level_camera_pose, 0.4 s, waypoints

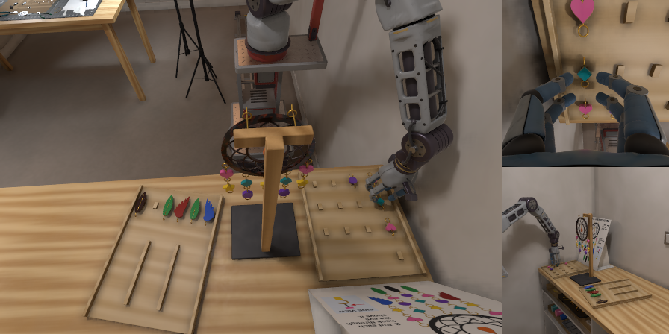R 394 702 367, 0 100 0, -100 0 -6, 33, tips 18 -25 147, 18 24 147, -18 25 147, -18 -24 147. Base. Camera 1551, -2 83 56, 100 2 0
R599675342500600500400500494033t500500500i500500500m500500500r500500500 B500500500

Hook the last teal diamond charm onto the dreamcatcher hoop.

R599682342500600499400500493034r500501500
